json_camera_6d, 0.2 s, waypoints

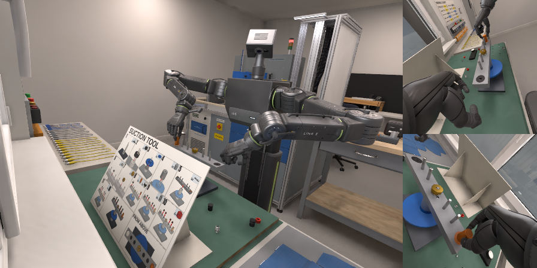R -112 19 967, -7 96 27, -42 22 -88, 7, tips 12 25 104, 13 53 105, 6 37 62, -8 33 55, -18 33 49. L 112 108 732, -2 86 51, 97 14 -20, 17, tips 14 -19 90, 14 -60 92, 5 -37 62, -8 -34 55, -18 -33 50. Base. Camera 1273, 8 -96 -27
{"right": {"position": [-0.112, 0.019, 0.967], "rotation": [0.905, 0.179, -0.385, -0.418, 0.218, -0.882], "gripper": 0.007, "thumb": [0.012, 0.025, 0.104], "index": [0.013, 0.053, 0.105], "middle": [0.006, 0.037, 0.062], "ring": [-0.008, 0.033, 0.055], "little": [-0.018, 0.033, 0.049]}, "left": {"position": [0.112, 0.108, 0.732], "rotation": [0.241, -0.489, 0.839, 0.970, 0.140, -0.197], "gripper": 0.017, "thumb": [0.014, -0.019, 0.090], "index": [0.014, -0.060, 0.092], "middle": [0.005, -0.037, 0.062], "ring": [-0.008, -0.034, 0.055], "little": [-0.018, -0.033, 0.050]}, "base": [0.000, 0.000, 0.000]}

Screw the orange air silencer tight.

{"right": {"position": [-0.113, 0.018, 0.968], "rotation": [0.804, 0.224, -0.551, -0.589, 0.173, -0.789], "gripper": 0.000, "thumb": [0.015, 0.052, 0.092], "index": [0.018, 0.024, 0.091], "middle": [0.005, 0.037, 0.059], "ring": [-0.008, 0.033, 0.053], "little": [-0.017, 0.033, 0.047]}, "left": {"position": [0.112, 0.107, 0.733], "rotation": [0.241, -0.489, 0.838, 0.970, 0.140, -0.197], "gripper": 0.017, "thumb": [0.013, -0.019, 0.091], "index": [0.014, -0.060, 0.092], "middle": [0.005, -0.037, 0.062], "ring": [-0.008, -0.034, 0.055], "little": [-0.018, -0.033, 0.050]}, "base": [0.000, 0.000, 0.000]}
